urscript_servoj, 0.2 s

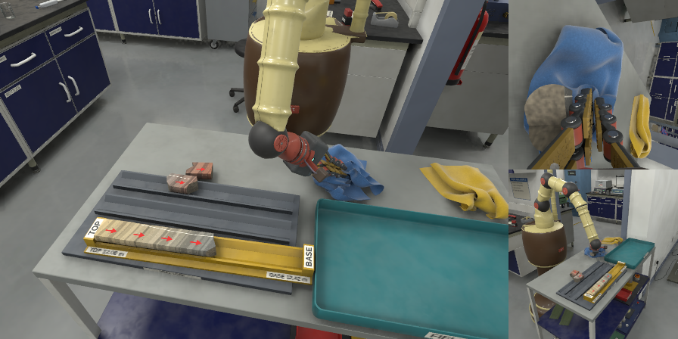R joints 4 32 61 61 42 71 110, 463 150 37, -46 66 -59, -34 48 81, 2. Torso joints 271. Base. Camera 1110 4 583, -74 -9 -67, -15 99 3
servoj([0.0633, 0.5585, 1.0654, 1.0697, 0.7347, 1.2453, 1.9261])
rq_move(251)
set_torso([0.271])
set_base([0.000, 0.000, 0.0000])

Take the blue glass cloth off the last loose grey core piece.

servoj([0.0406, 0.5046, 1.0867, 1.1067, 0.7223, 1.1610, 1.9418])
rq_move(255)
set_base([0.000, 0.000, -0.0002])
